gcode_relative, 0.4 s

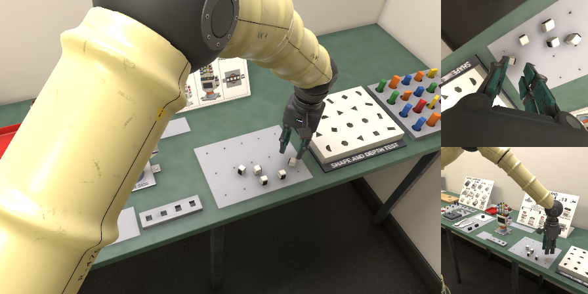R 719 -730 72, -1 1 -100, 47 88 0, 31. Base. Camera 185 -496 751, 62 -5 -78, -6 -100 2

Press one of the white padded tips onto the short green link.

G91 G1 X0.6 Y-10.2 Z-14.3 A0.0 B-0.2 C0.2 S31.1
